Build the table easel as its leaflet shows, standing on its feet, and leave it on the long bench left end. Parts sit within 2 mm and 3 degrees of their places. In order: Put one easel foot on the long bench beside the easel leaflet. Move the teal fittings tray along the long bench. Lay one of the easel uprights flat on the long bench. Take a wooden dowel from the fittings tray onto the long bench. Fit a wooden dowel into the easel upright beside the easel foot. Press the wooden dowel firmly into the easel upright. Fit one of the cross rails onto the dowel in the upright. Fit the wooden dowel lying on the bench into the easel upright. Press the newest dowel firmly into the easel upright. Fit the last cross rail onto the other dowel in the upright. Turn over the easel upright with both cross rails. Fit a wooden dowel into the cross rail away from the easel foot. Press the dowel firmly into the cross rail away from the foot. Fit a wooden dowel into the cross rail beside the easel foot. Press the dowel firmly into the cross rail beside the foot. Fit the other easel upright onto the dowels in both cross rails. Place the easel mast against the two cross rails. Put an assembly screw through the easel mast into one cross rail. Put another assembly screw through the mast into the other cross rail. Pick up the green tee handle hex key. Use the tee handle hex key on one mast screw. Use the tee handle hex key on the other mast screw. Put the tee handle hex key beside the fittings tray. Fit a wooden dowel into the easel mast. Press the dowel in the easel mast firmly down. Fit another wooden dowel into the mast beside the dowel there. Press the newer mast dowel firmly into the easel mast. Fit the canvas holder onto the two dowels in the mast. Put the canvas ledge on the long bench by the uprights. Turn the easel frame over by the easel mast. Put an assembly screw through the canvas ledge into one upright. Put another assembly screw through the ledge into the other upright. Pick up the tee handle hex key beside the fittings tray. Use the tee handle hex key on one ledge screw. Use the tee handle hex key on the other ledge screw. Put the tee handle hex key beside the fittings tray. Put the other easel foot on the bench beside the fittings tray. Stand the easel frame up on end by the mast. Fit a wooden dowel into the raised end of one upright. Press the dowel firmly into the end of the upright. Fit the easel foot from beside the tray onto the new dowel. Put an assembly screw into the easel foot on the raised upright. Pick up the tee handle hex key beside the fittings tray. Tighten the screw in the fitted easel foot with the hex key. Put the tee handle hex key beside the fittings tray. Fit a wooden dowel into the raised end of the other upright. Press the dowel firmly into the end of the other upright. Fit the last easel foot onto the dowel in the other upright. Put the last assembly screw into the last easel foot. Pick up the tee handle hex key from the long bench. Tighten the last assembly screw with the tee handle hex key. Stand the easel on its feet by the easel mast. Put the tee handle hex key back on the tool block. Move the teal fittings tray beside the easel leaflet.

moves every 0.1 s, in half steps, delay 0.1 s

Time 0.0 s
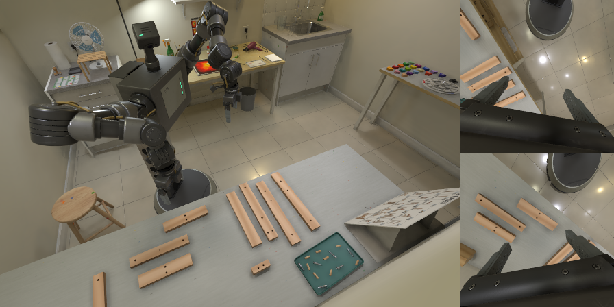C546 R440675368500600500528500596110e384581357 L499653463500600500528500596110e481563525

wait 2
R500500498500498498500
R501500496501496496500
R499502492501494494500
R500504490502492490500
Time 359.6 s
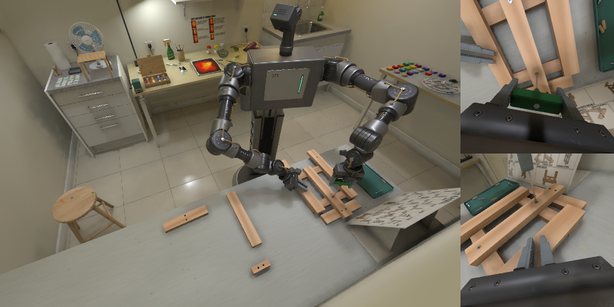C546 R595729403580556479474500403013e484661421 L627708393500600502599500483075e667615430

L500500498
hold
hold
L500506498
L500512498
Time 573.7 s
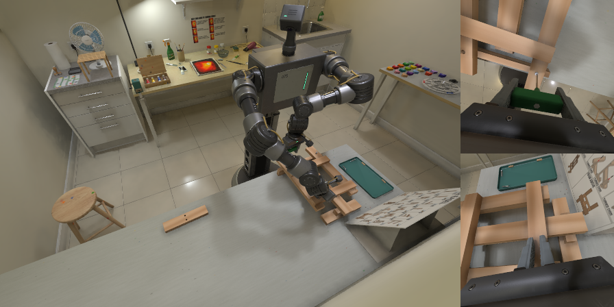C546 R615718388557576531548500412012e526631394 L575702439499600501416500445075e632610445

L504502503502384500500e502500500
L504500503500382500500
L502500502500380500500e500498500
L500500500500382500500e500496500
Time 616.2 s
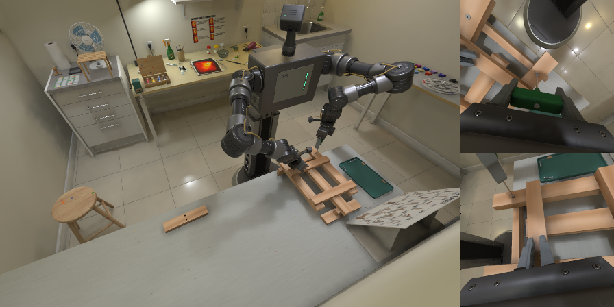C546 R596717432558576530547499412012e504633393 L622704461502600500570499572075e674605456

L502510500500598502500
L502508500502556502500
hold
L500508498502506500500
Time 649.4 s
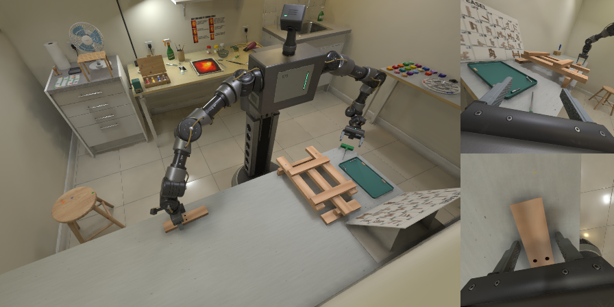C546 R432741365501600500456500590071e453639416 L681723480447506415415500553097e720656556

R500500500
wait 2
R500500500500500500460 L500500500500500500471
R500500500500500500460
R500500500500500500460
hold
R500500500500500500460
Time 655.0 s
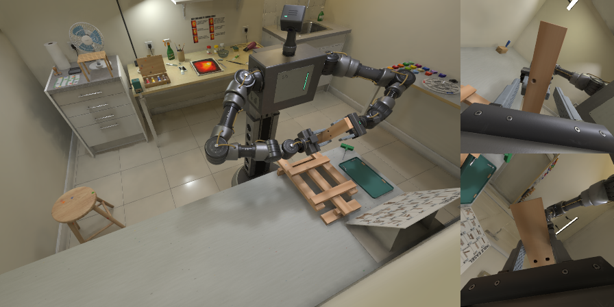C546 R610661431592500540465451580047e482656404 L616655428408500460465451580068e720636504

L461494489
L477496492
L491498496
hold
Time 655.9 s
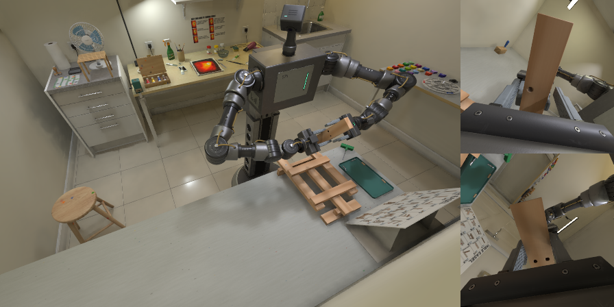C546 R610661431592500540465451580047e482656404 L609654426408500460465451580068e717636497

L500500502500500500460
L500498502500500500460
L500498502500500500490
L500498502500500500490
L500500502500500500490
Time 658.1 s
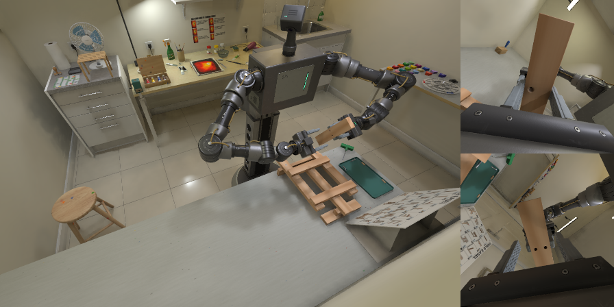C546 R600662427591500541464453580070e473653407 L614655428408500460465451580048e720636503

R477526494471474503500 L604514555e537486602
R499536504460466505500 L615516559e533480610
R513542508456462506500 L616516557
R513544508454460508500 L610520554
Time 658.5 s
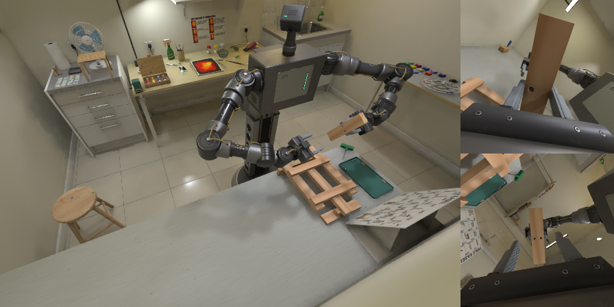C546 R598667426583512555451468581070e475648404 L633657439408500460465451580048e725634519

R511544508452458508500e578436459 L606520553
R509542506452458506500 L606518553
R509544506452460506500 L608518556
R511544504452460508500 L610518556
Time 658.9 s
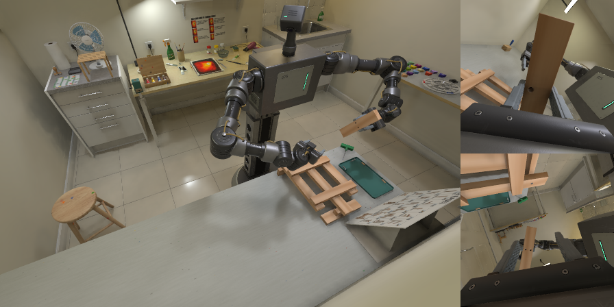C546 R600676428564535569430491570070e490637396 L655661449408500460465451580048e727633538

R512544502452460508500 L609518558
R510544500452460508500 L609518558
R510546500452460508500 L602518555
R510546500452458508500 L591514549
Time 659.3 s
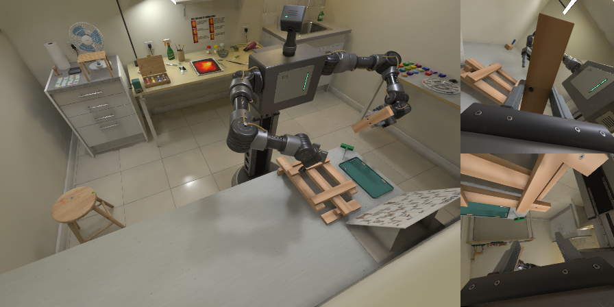C546 R602685428543560568413507549070e508625393 L676665461408500460465451580048e727631552

R510546500452458508500 L569510537
R511544496452460506500 L541506522
R511542494452460506500e594442521 L517502509
R512542492452460506500
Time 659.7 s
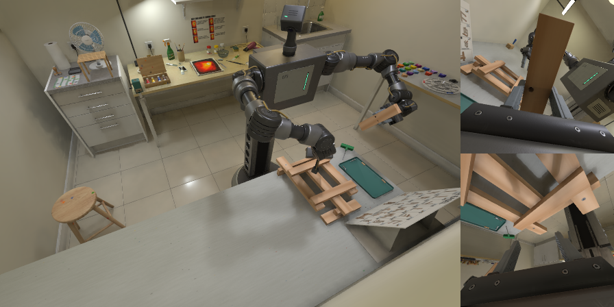C546 R605695427520584551402515514070e532611395 L689667468408500460465451580048e726631557

R514542492452460508500
R514542492452460508500 L500500500
R516538493452460506500
R516536493453460504500
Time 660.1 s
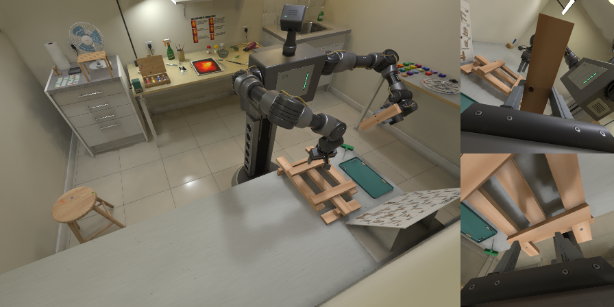C546 R608703426506596529402511486070e546605400 L689667468408500460465451580048e726631557

R513540494459466505500
R509548494467474504500
R505554495477482502500
R501552496487490502500
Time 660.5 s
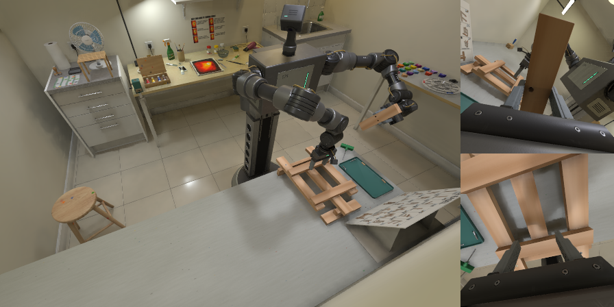C546 R610713425500600502408501462070e563605409 L689667468408500460465451580048e726631557

R498538498
R500518498
hold
hold
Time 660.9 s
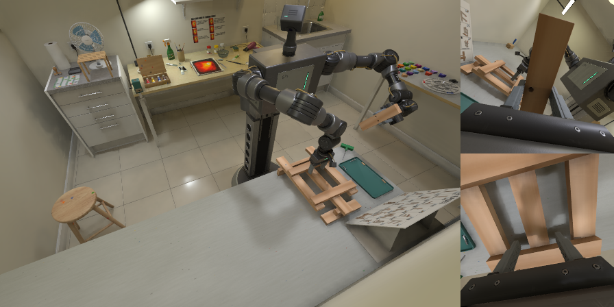C546 R610718424499600500408499461070e565609409 L689667468408500460465451580048e726631557

hold
R498508500
R498518500e504508501
R498534502
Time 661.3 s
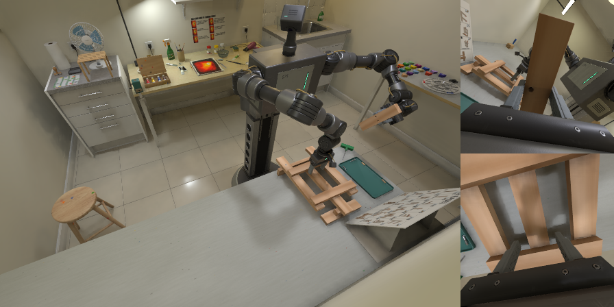C546 R610720424499600500408499461070e566610409 L689667468408500460465451580048e726631557

R498544502e501544494
R497550504500498498500e495560491
R500548502 Le502496498
R500536502
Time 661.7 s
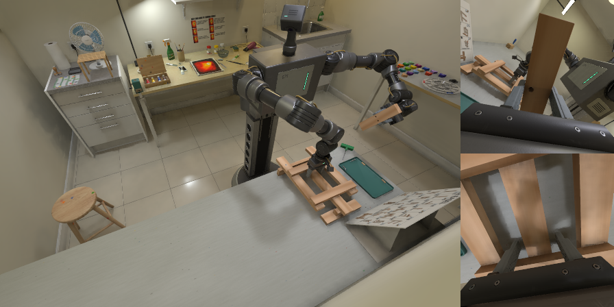C546 R610728424500600500408500460070e566616409 L689667468408500460465451580048e726631557

R500522500
R498512500
hold
hold
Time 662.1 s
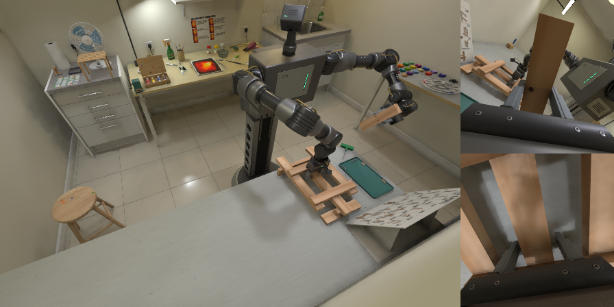C546 R610732424500600500408500460070e566621409 L689667468408500460465451580048e726630557

hold
R500498500500502500460
R500498500500502500460
R500500500500500500460
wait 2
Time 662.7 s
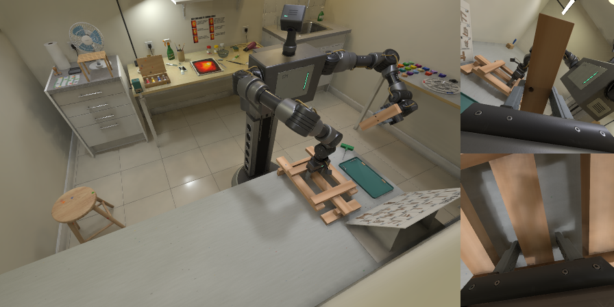C546 R610732424500600500408500460070e566621409 L689667468408500460465451580048e726630557

hold
R498500502500500500460
R498500502500500500460
R498500502500500500490
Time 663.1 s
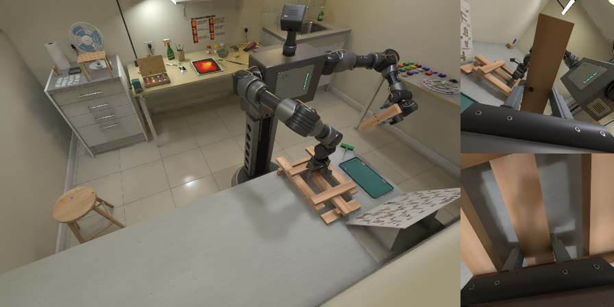C546 R610732424500600500408500460048e566622409 L689667468408500460465451580048e726630557

R498500502500500500490
R498494502500500500490
R498486502
R500470502
R502448500
R502422500
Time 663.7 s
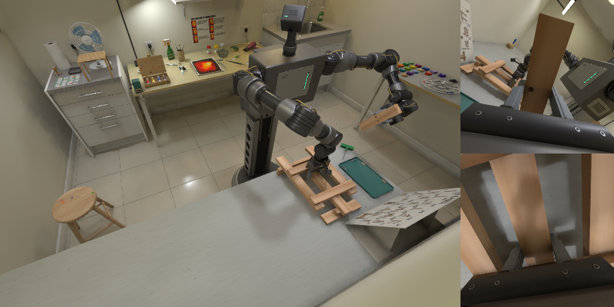C546 R610731425500600501408500460048e566621408 L689667467408500460465451580048e726630557

R502392502
R504384501501504496500
R509396504508514487500
R517422507516526478500
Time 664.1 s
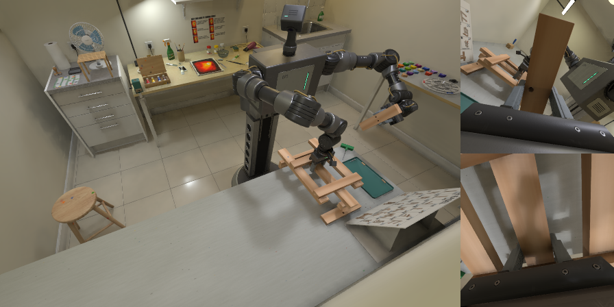C546 R611713425501600501408501461048e562607408 L689667467408500460465451580048e726630557

R525444510524536470500
R528458513529542464500e418522461
R530464513531544463500e415534463
R530464513531542463500e415542466
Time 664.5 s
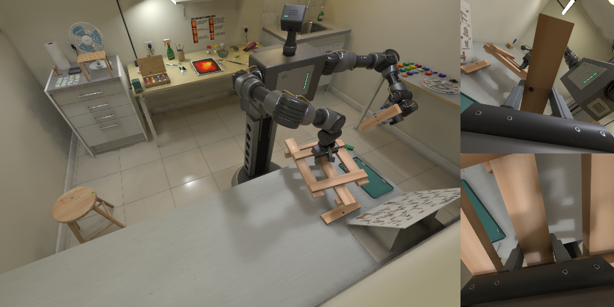C546 R615702426521597514404522486048e548606401 L689667467408500460465451580048e726630557

R532460512531542463500e416546471
R530460512529542463500e423550478
R531460510529544463500e426554483
R531460510529544463500
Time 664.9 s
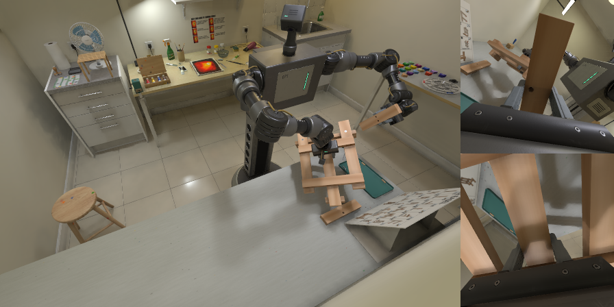C546 R621696429549584523414545523048e531616395 L689667467408500460465451580048e726630557

R533456508531544461500
R531456508531542463500
R527456507531542463500
R525456507529542463500
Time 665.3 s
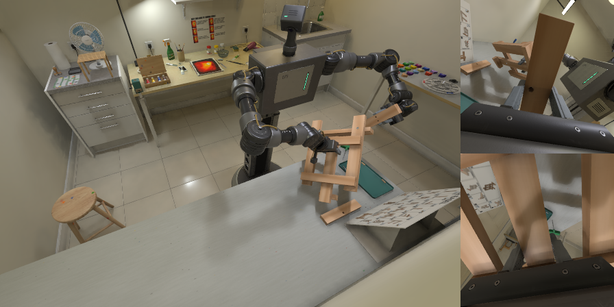C546 R628689430575563519440555558048e519630393 L689667467408500460465451580048e726630557

R527458507529544463500e475586514
R527458507529544463500e488596522
R525458507531544463500e497604530
R523458506531542463500e505616541
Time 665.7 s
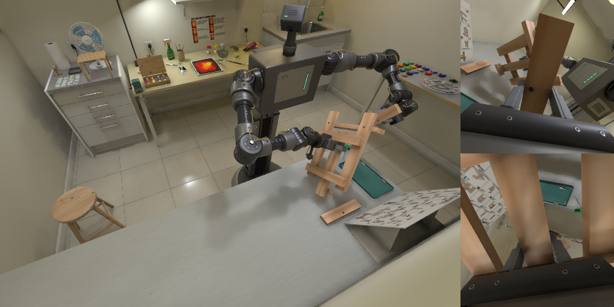C546 R634681430593536500481549585048e514654397 L689667467408500460465451580048e726630557

R521458506531542463500e518630558
R522460504529542463500e532646581
R521462506531544461500e554654607
R521462506531544461500
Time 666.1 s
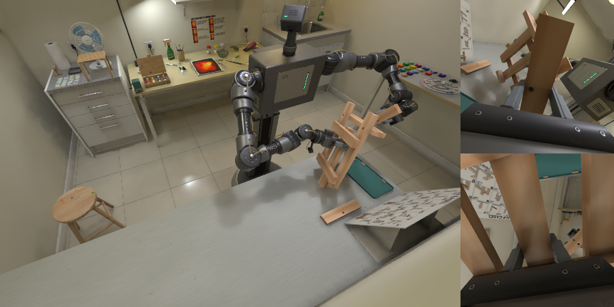C546 R639674430596515476519530593048e520682413 L689667467408500460465451580048e726630557

R519464507531542463500
R515468507526536470500
R509476506518526477500
R503482505511514486500
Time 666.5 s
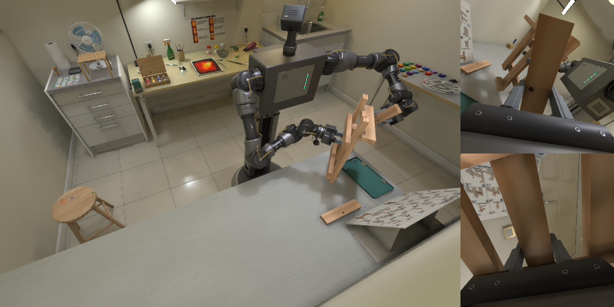C546 R642670430587502451549505587048e535702438 L689667468408500460465451580048e726630557

R501486504
hold
R499490504498500498500
hold
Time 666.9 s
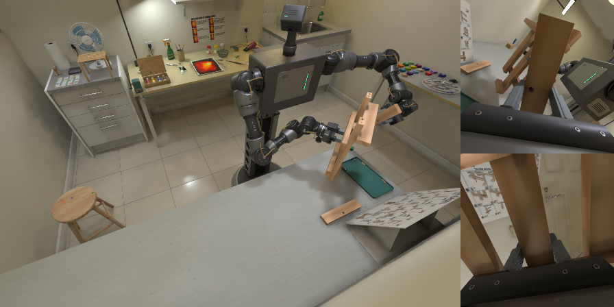C546 R642669430585501448552500585048e537703441 L689667467408500460465451580048e726630557

hold
hold
hold
R497492504
